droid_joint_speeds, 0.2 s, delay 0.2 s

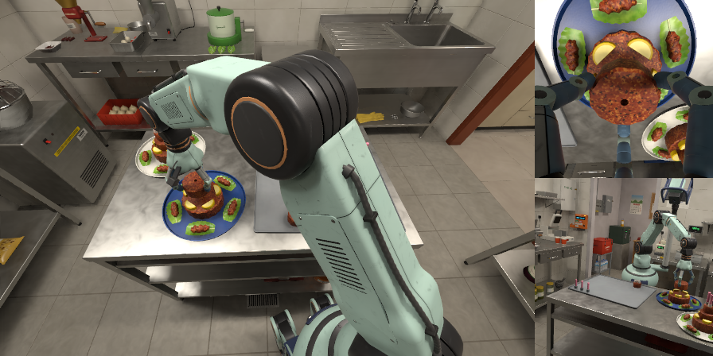R joints -28 30 81 -5 62 -7, 486 261 990, 0 0 -100, 79 61 0, 77, tips 0 -45 146, 40 23 147, -41 24 147. Torso joints 255. Base. Head -20 52. Camera 45 185 1497, 59 -21 -78, -34 -94 0

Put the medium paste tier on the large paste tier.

[0.00, 0.02, 0.03, 0.00, -0.05, 0.00, 0.57, 0.000, 0.000, 0.000, 0.000, 0.000, 0.000, 0.000, 0.000, 0.000, 0.000, 0.000, 0.000, 0.00, 0.00, 0.00]
